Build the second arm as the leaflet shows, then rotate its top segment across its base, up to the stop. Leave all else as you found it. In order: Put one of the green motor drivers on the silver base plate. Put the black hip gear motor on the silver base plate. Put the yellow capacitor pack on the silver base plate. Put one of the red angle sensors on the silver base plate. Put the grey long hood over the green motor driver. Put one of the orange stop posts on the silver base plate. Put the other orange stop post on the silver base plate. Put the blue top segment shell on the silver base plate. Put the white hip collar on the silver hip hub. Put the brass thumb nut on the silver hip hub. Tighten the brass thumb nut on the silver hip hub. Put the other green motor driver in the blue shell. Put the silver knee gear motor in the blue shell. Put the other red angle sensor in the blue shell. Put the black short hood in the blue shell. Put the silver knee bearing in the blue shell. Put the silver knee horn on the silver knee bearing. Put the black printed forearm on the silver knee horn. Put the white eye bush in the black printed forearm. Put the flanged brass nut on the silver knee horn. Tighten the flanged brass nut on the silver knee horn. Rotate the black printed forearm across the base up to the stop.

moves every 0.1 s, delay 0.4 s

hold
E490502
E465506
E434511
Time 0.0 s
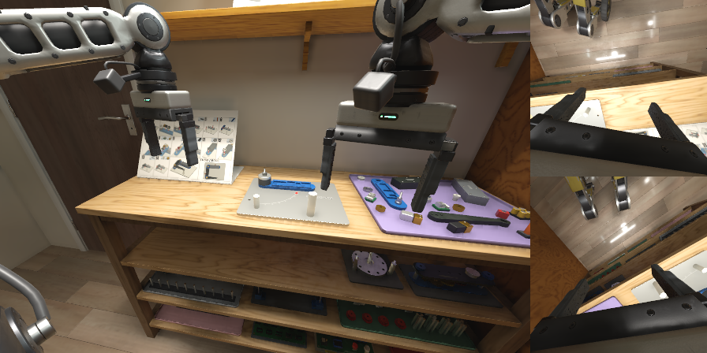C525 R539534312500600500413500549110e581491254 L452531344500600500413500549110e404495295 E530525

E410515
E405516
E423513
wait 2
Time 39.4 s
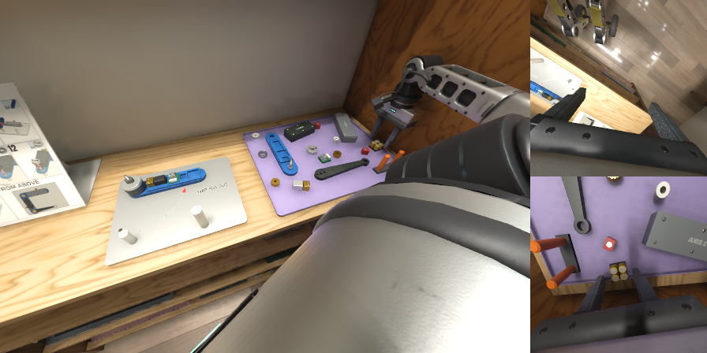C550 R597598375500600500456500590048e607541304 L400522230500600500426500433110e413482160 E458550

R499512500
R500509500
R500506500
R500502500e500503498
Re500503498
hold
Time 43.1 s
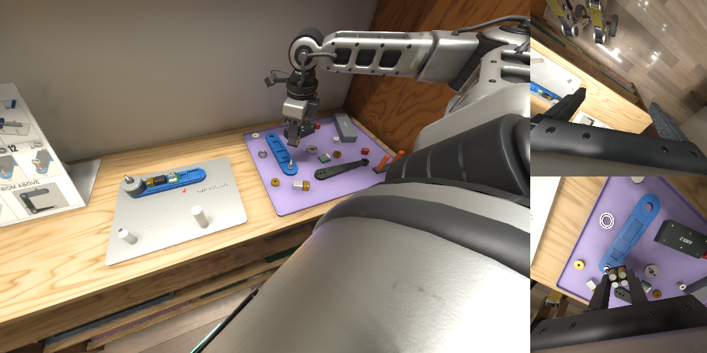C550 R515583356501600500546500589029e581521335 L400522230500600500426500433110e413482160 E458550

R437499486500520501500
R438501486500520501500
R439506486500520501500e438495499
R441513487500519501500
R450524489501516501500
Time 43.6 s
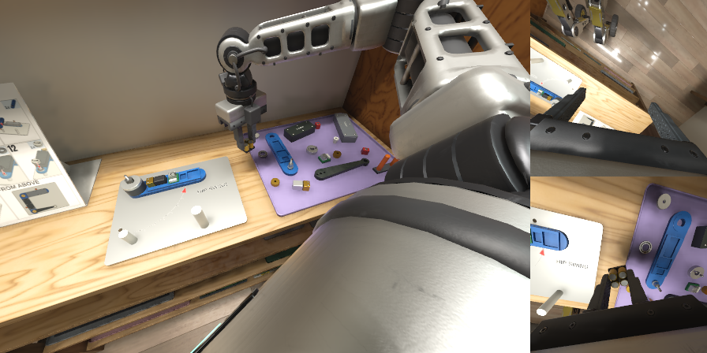C550 R482581348501600500576499565029e549511345 L400522230500600500426500433110e413482160 E458550

R461532491501512501500
R478530496500507501500
R492523500500503501500
R499512501
R500504501
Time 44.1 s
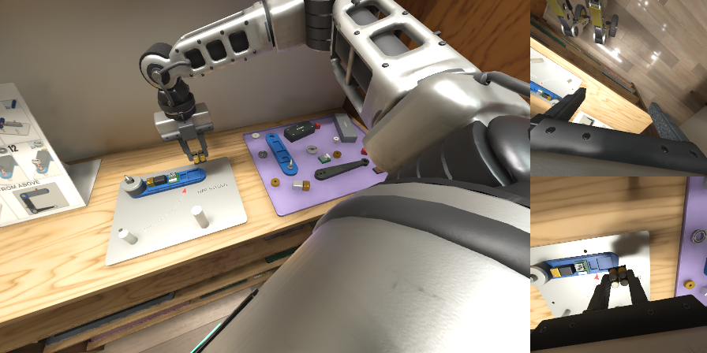C550 R454587342501600500592499539029e524512343 L400522230500600500426500433110e413482160 E458550

hold
hold
hold
hold
hold
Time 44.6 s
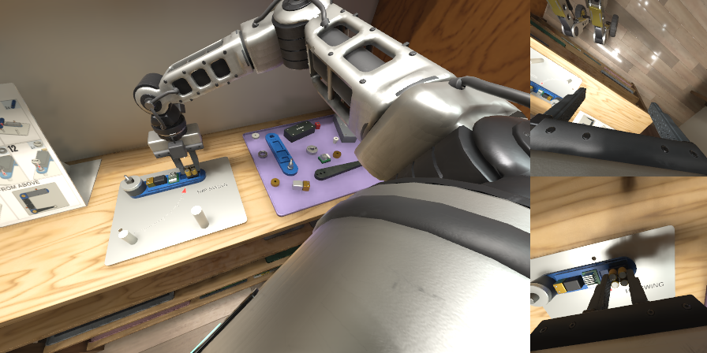C550 R448597341500600500594500533029e516518342 L400522230500600500426500433110e413482160 E458550

R501501500
R501502500
R500502500500499500500
R500502501
R499502500500500500500
R499502500500502500500
R500501499
hold
R501501500500499500500
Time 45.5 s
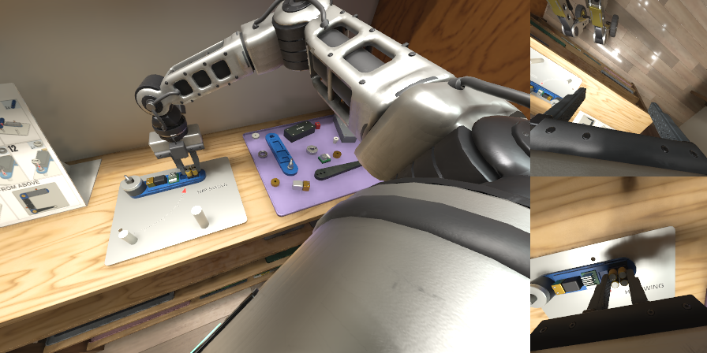C550 R449598341500600500594500534029e516518342 L400522230500600500426500433110e413482160 E458550

R501501501500498500500
R500502501
R500502500500500500500
hold
hold
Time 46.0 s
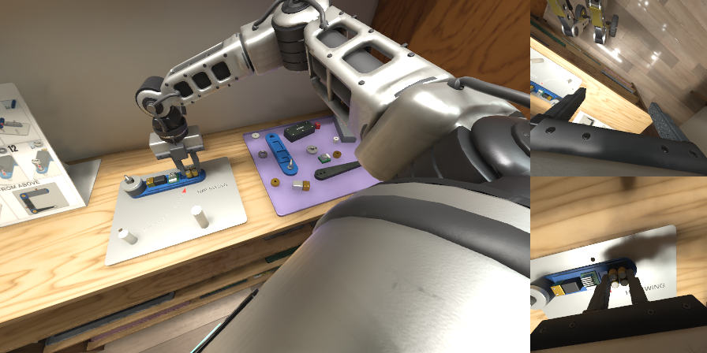C550 R449598341500600500594500533029e516518342 L400522230500600500426500433110e413482160 E458550

hold
R500505500
R500509500
R500512500
R500515500
R500515500
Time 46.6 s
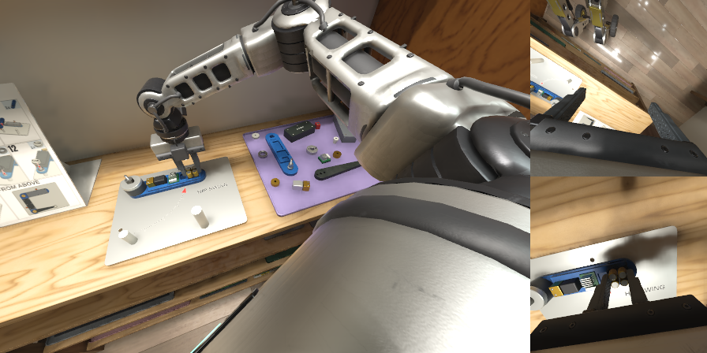C550 R449599341500600500594500533029e516519342 L400522230500600500426500433110e413482160 E458550

hold
hold
R500510500
R500506500
R500502500
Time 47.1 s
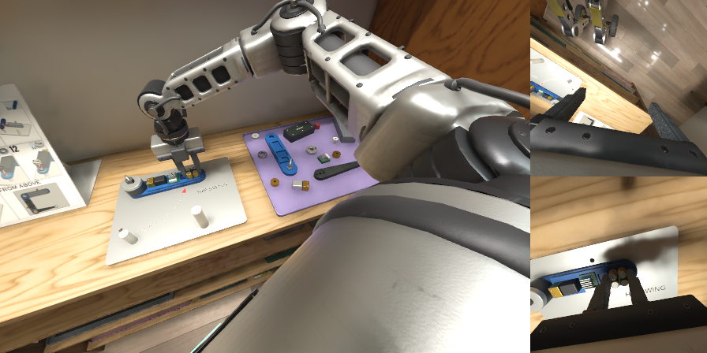C550 R448600341500600500594500533029e515520343 L400522230500600500426500433110e413482161 E458550

R500498500
hold
hold
hold
hold
R500499500500500500512
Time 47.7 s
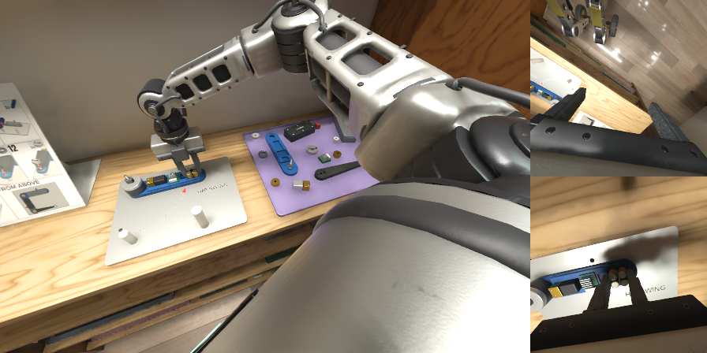C550 R449599341500600500594500533029e516519342 L400522230500600500426500433110e413482160 E458550

R500500500
hold
hold
hold
hold
R501488500
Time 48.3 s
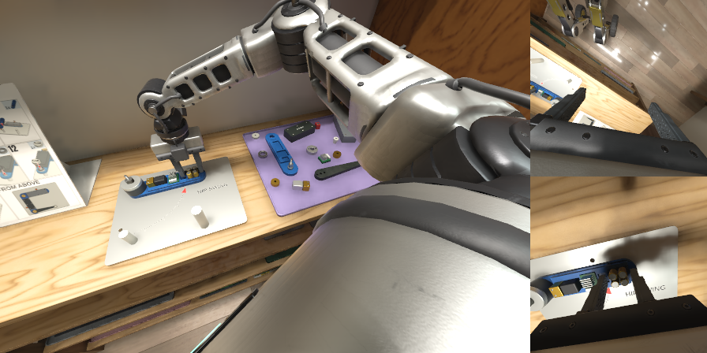C550 R449600341500600500594500533041e516519342 L400522230500600500426500433110e413482160 E458550

R505477503500498500495
R521476514500492500500
R540485525500485500500e540489508
R551493532500481500500
R554498533500479500500
R554500533500478499500
R554501534500478499500
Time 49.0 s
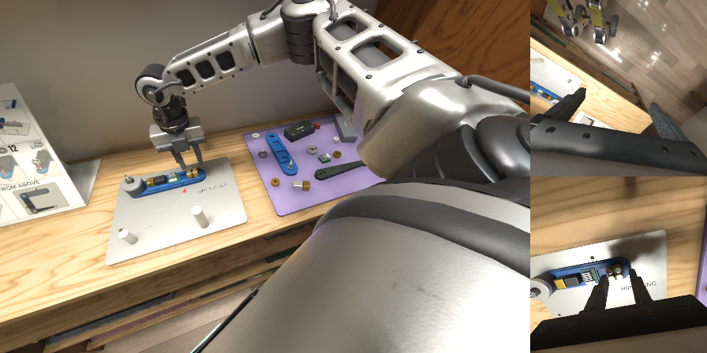C550 R452592343500600500592500538036e522516344 L400522230500600500426500433110e413482160 E458550

R555501534500478499500
R555502534500478499500
R554501534500479500500e539505491
R554501534500479500500
R554500534500478500500
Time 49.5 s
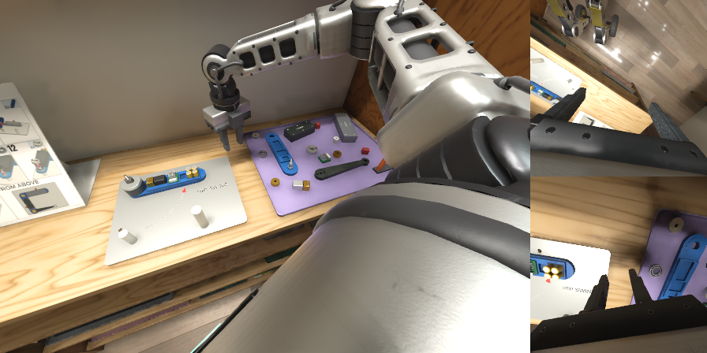C550 R484590363500600500569500573036e554517345 L400522230500600500426500433110e413482160 E458550

R555501534500478499500
R555501534500478499500
R554501534500478500500
R554501534500478500500
R554502533501478499500e506502497
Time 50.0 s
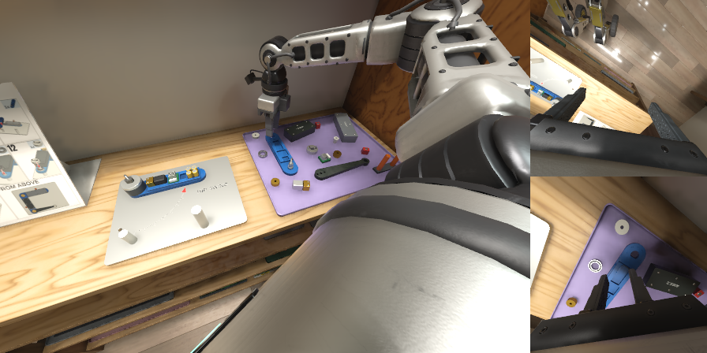C550 R513591381499600500535500594036e572521340 L400522230500600500426500433110e413482160 E458550

R550507531501480499500e500502500
R543513527501483500500e494503504
R527518518500488500500e492506504
R511517508e493506504
R502511502e497503501
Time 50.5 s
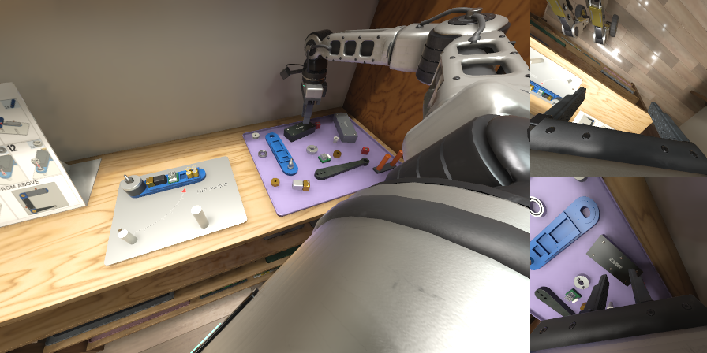C550 R542592399500600500496500600036e577524338 L400522230500600500426500433110e413482160 E458550

hold
hold
hold
hold
R500506500
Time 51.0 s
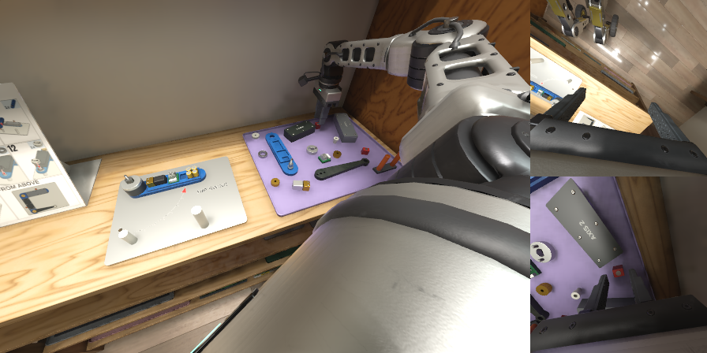C550 R552599405500600500482500598036e575526339 L400522230500600500426500433110e413482160 E458550

R499512500500499500500
R499513500
R499510500
R500506499
hold
hold
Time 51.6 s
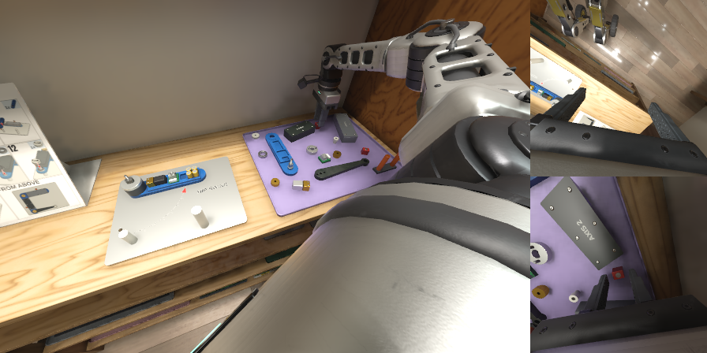C550 R552602405500600500481500598036e573527340 L400522230500600500426500433110e413482160 E458550

hold
R500500500500500500464
hold
hold
hold
hold
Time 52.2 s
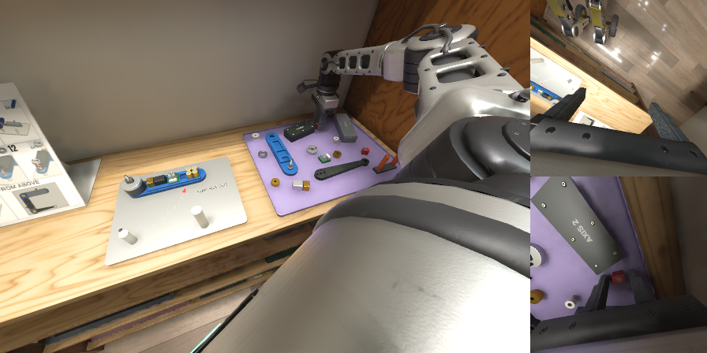C550 R552604405500600500481500598036e573527340 L400522230500600500426500433110e413482160 E458550

hold
R499487500
R495474497
R483463490
R469460482500499500500
R458466475500498500500
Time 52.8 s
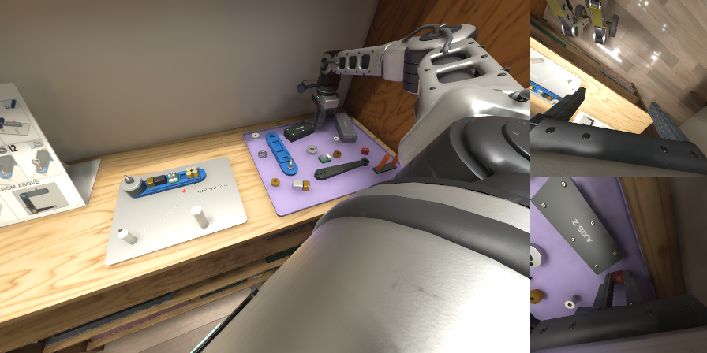C550 R552602405500600500481500598019e574527339 L400522230500600500426500433110e413482160 E458550

R451477469500498500500
R446486467499498500500e493492503
R444492467499498500500e486489506
R444497466499498500500
R444500466500498500500
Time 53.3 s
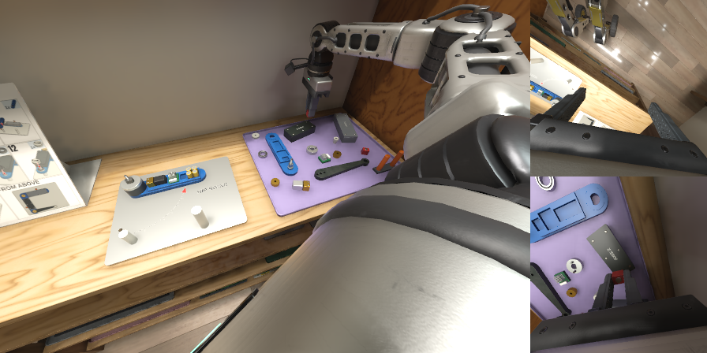C550 R537586396500600501480499598019e578523337 L400522230500600500426500433110e413482160 E458550

R444502466500497500500
R444503466
R444503466499498501500e462491510
R445504466499497501500e460491508
R445503467500497501500e456492506
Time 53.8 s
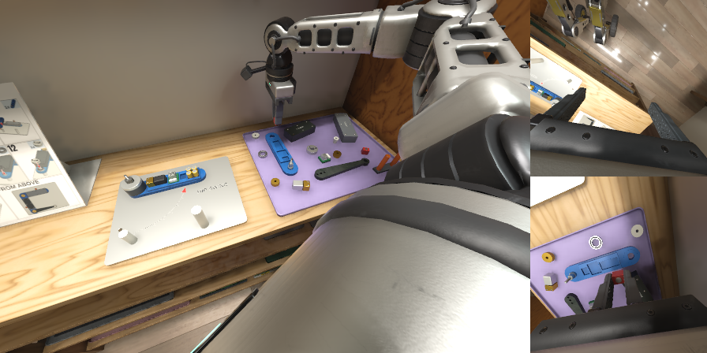C550 R508583378501600501476500597019e570518341 L400522230500600500426500433110e413482160 E458550

R444503467
R444503466500498500500
R444503466500497500500
R445504467
R447507468500498501500
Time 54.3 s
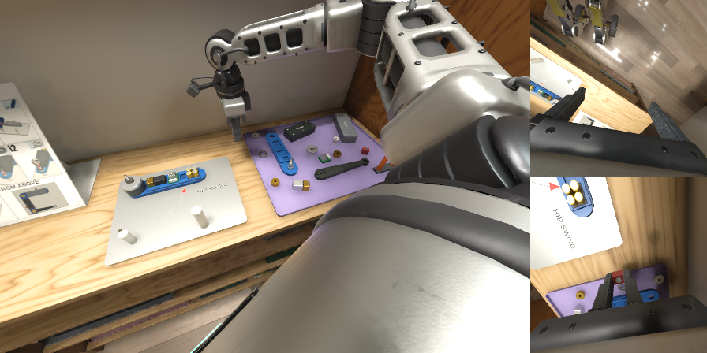C550 R478585360500600500471500596019e549514345 L400522230500600500426500433110e413482160 E458550

R456517473500498501500
R467526480
R482526490
R494520497e491507497
R500510501
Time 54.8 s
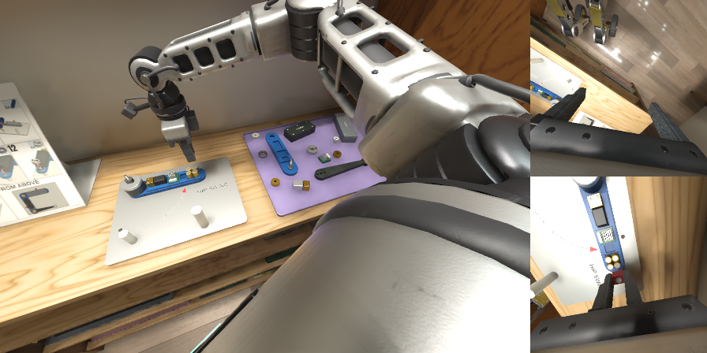C550 R447589341501600500467500595019e516516342 L400522230500600500426500433110e413482160 E458550

hold
hold
R501500500500499500500
hold
R500500500
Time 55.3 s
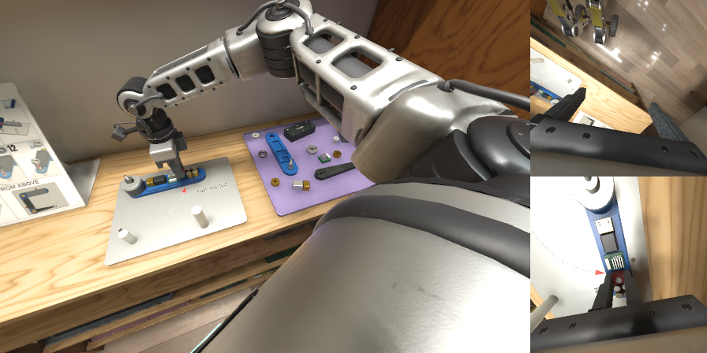C550 R442598338500600500467500594019e510520340 L400522230500600500426500433110e413482160 E458550

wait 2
R500501500
R500502500
R500503500
hold
R500501500
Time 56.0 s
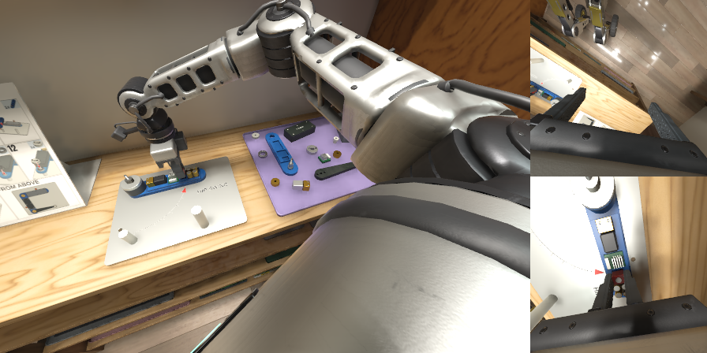C550 R442598338500600500466500594019e511520340 L400522230500600500426500433110e413482160 E458550

R499501500500501500500
R500501499
R500501499
R501501500
R501501501500499500500
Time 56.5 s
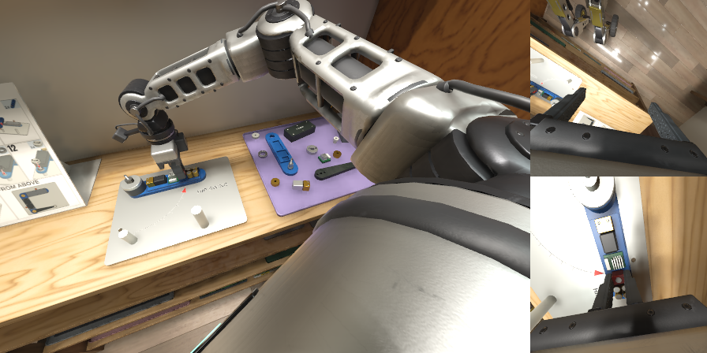C550 R442599338500600500467500594019e510521340 L400522230500600500426500433110e413482160 E458550

R500502500
R500502500500500500500
hold
R500500500
hold
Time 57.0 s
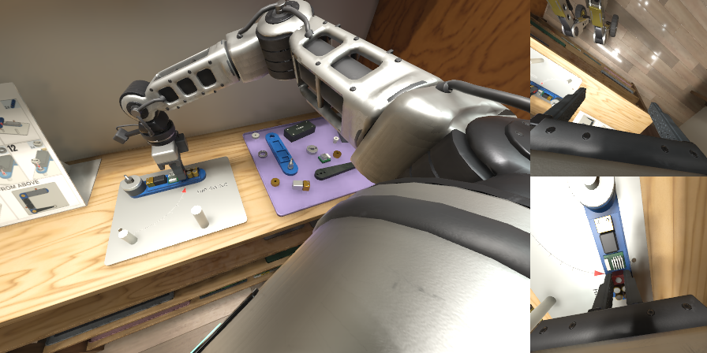C550 R442599338500600500466500594019e510521340 L400522230500600500426500433110e413482160 E458550

hold
R500504500
R500509500
R500512500
R500515500
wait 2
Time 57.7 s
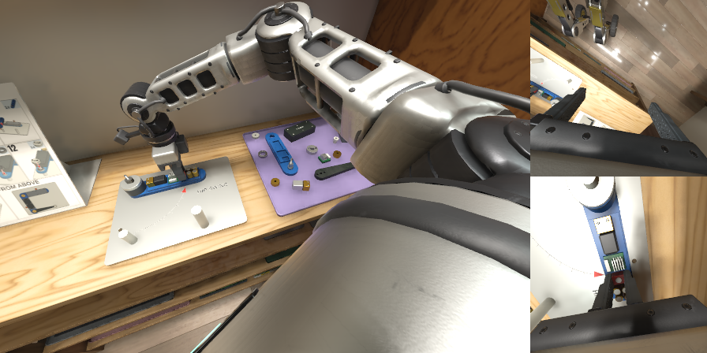C550 R442600338500600500467500594019e510522340 L400522230500600500426500433110e413482161 E458550

hold
R500510500
R500505500
R500501500
R500498500
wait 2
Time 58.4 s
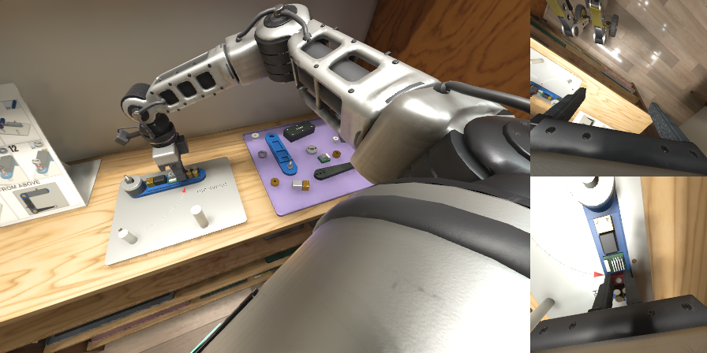C550 R442600338500600500467500594019e510522340 L400522230500600500426500433110e413482161 E458550

R499499500500500500510
R500500500
hold
hold
hold
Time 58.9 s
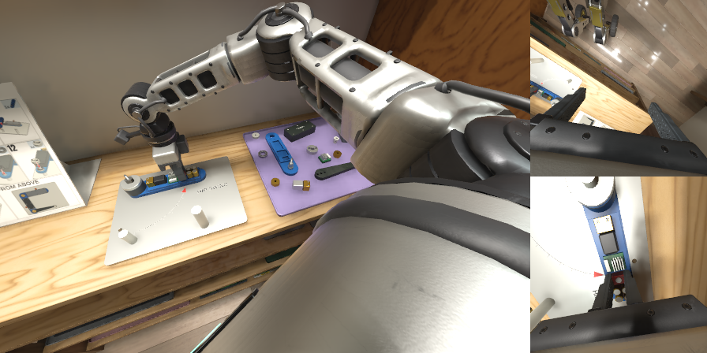C550 R442600338500600500467500594029e510522340 L400522230500600500426500433110e413482160 E458550

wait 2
R502489501500501500500
R507478503500503500536
R523476511500510500500
R542483520500517500500
R553491525500521500500
R556497526500523500500e553492508
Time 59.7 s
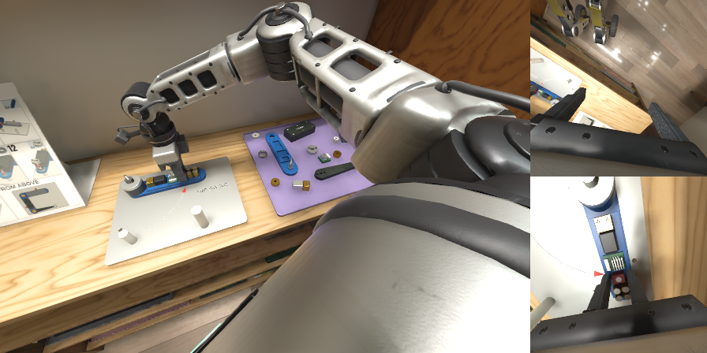C550 R442599338500600500467500594029e511521340 L400522230500600500426500433110e413482160 E458550

R557500526500524499500
R558501526499524499500
R558501527499523500500
R558501527500523500500
R557500526500523499500
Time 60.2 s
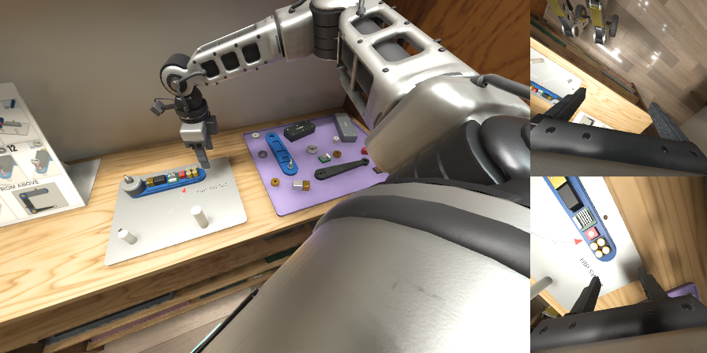C550 R464591348499600501497499600065e533514345 L400522230500600500426500433110e413482160 E458550

R557500526500523499500e544507488
R557500527500524500500e542506485
R557501527500524500500e539514484
R557501527500523499500
R558501527500523499500
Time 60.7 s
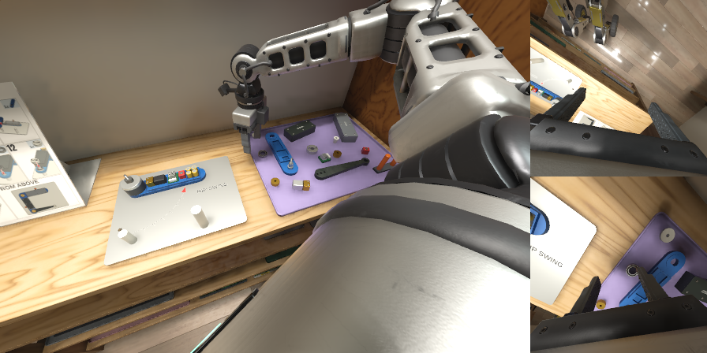C550 R495591363500600500540500592065e562517343 L400522230500600500426500433110e413482160 E458550

R557500527500523499500
R557500527500524500500
R557500527501524500500
R558501526501523499500
R557501526500523499500
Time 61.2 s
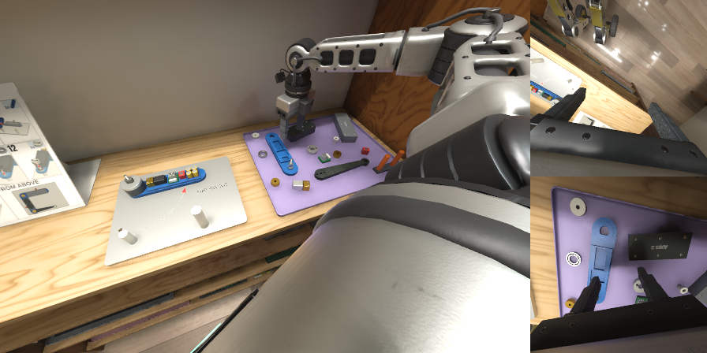C550 R529591379500600500578500562065e585525333 L400522230500600500426500433110e413482160 E458550

R556501527500523499500
R554503525500522499500
R547507522500519500500
R530511515501512500500
R513514508501505499500
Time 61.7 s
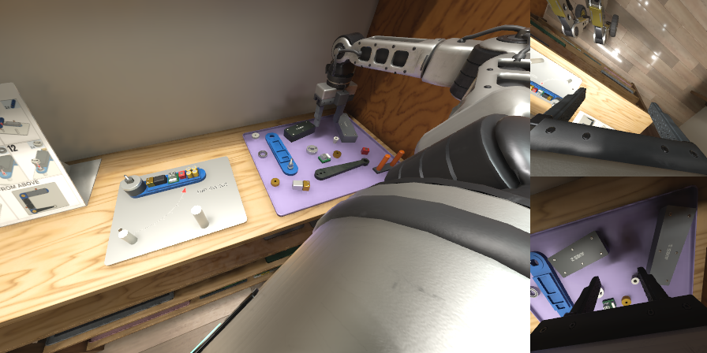C550 R560591393500600500597500522065e590527328 L400522230500600500426500433110e413482160 E458550

R503510502
hold
hold
R499500501
hold
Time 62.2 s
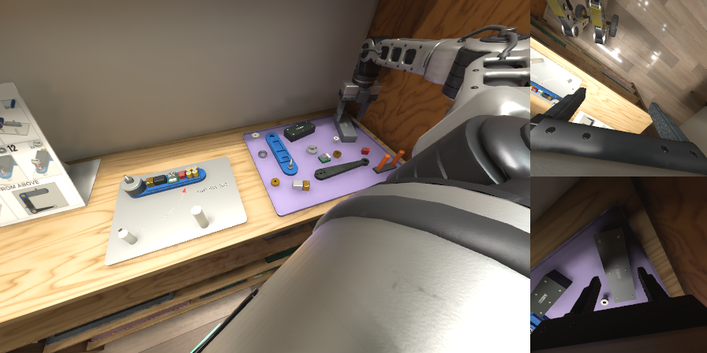C550 R577596401500600500600500498065e587527331 L400522230500600500426500433110e413482160 E458550

hold
hold
R499507500
R498514501
R498516500
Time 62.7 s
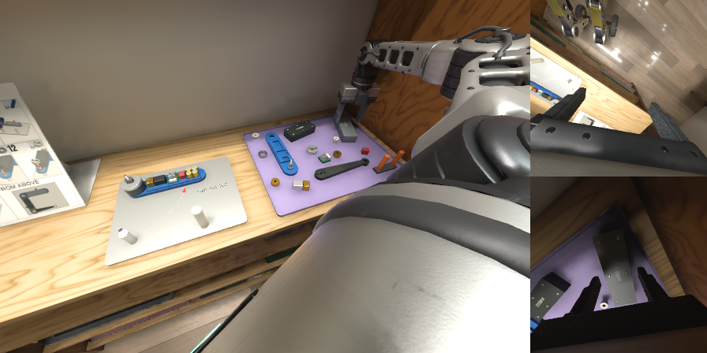C550 R577597401500600500600500499065e587527331 L400522230500600500426500433110e413482160 E458550

R499513500
R500508500
hold
R500500500
R500499500500500500460
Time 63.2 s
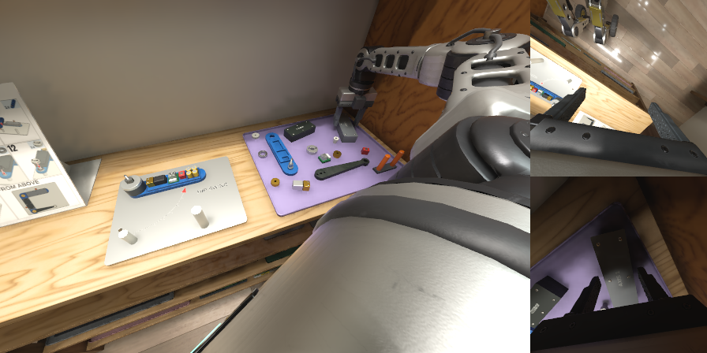C550 R576601401500600500600500499065e586528332 L400522230500600500426500433110e413482160 E458550

R500500500500500500460
R500500500500500500460
R500500500500500500490
R500500500500500500490
R500500500500500500490
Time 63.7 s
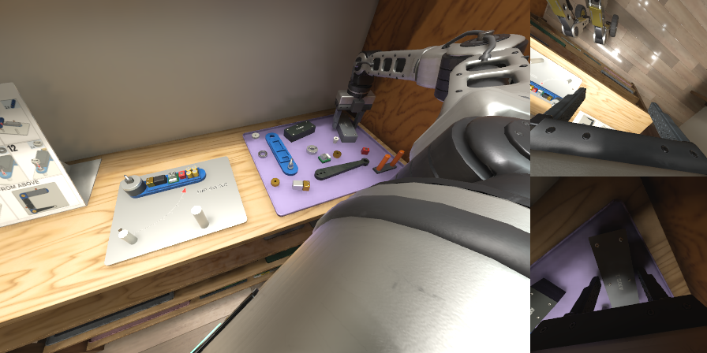C550 R576603401500600500600500499051e585528333 L400522230500600500426500433110e413482160 E458550

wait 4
R498489499
R494477497500498500500
R480469491500492500500
R465469484500486500500
R453475478500482500500
R448484475499479500500
R445492474499478500500
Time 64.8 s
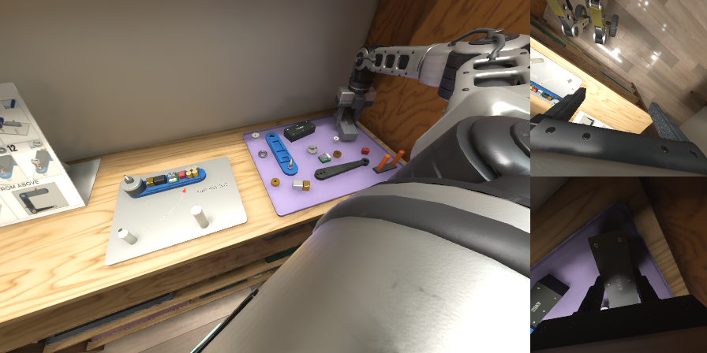C550 R574597400500600500600500501048e588527330 L400522230500600500426500433110e413482160 E458550

R443496474499478501500
R443498474499478501500
R443498473499477501500e484491512 Le500500500
R444499473500477500500
R444498474500478500500
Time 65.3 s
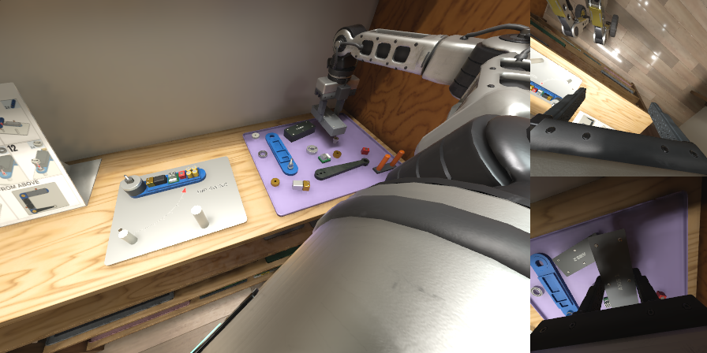C550 R548587388501600500593499537048e589527330 L400522230500600500426500433110e413482160 E458550

R444499473499478500500
R443498474500478501500
R444498474500478501500e463489516
R444498474500478500500e459488515
R444498474500478500500e455489513
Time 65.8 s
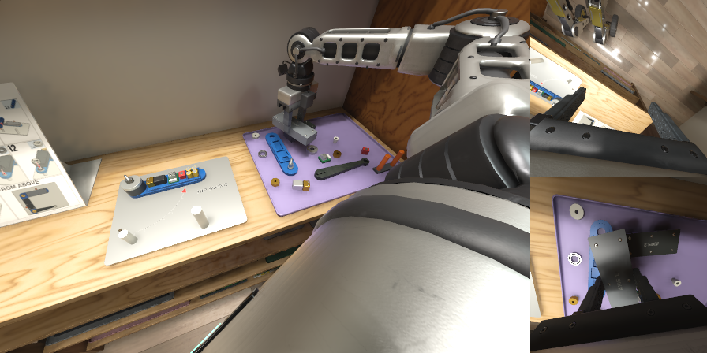C550 R521586375501600500573499569048e580523336 L400522230500600500426500433110e413482160 E458550

R444498473499478501500
R444498474500478501500
R444498474500478500500
R444498474500478500500
R444498474500478501500
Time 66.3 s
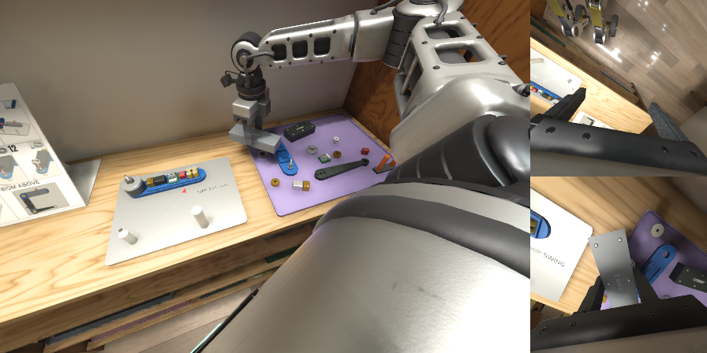C550 R487585359501600500535499594048e554517345 L400522230500600500426500433110e413482160 E458550

R444499474500478501500
R445500474500479500500
R450507477500481500500e450506485
R459515481500484501500e459508485
R476520489500490501500
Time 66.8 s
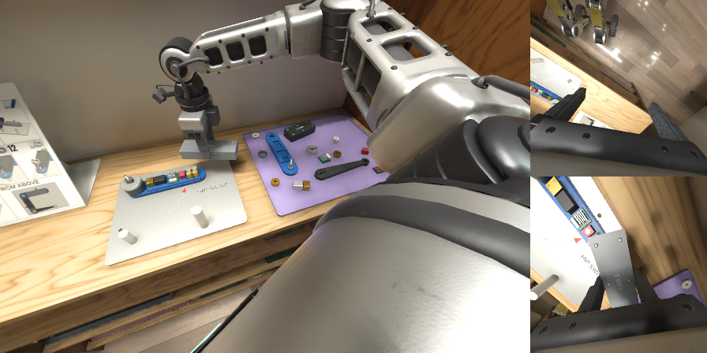C550 R457584345500600500494500600048e525517345 L400522230500600500426500433110e413482160 E458550

R492518497
R500511501
R501504501
hold
hold
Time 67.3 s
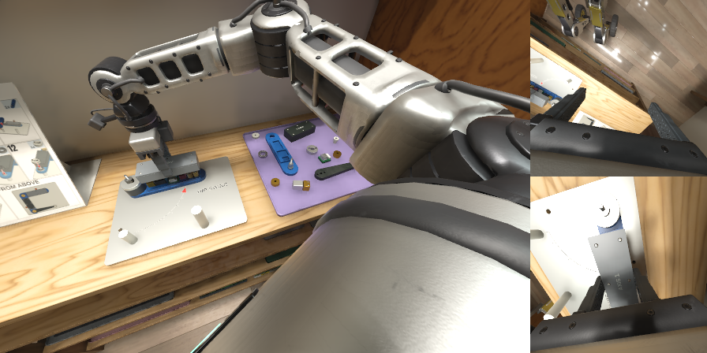C550 R437591335501600500467500594048e507521339 L400522230500600500426500433110e413482160 E458550

hold
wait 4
R499500501
R497502501
R498506500
R499510500
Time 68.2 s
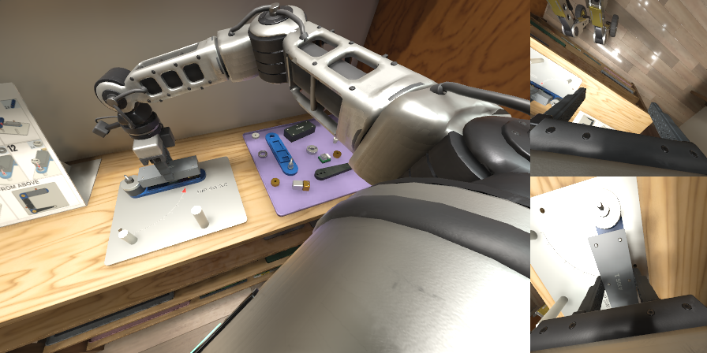C550 R437593336500600500467500594048e507522339 L400522230500600500426500433110e413482160 E458550

R500510500
R500508500
R500505500500499500500
hold
R500501500500500500500
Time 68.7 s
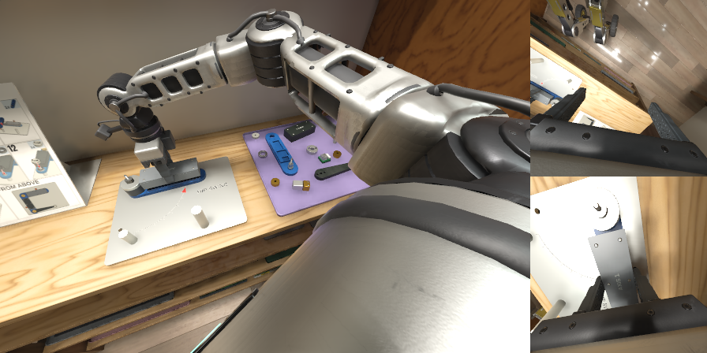C550 R436596336500600500467500594048e506524338 L400522230500600500426500433110e413482160 E458550

R500501500500501500500
hold
R500501499
hold
R501501500500499500500
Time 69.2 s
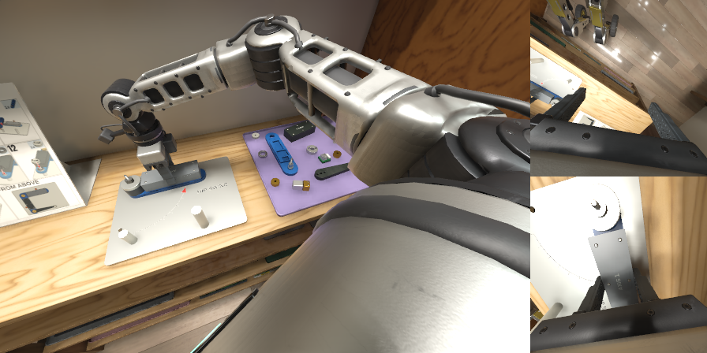C550 R436598336500600500467500594048e506525338 L400522230500600500426500433110e413482160 E458550

R501502500
R500502500
R500502500
hold
R500500500500500500500
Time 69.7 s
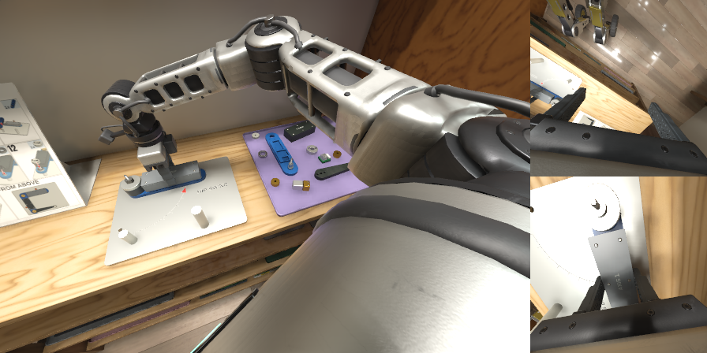C550 R436598336500600500467500594048e506525338 L400522230500600500426500433110e413482160 E458550

hold
hold
R500505500
R500510500
R500514500
R500518500
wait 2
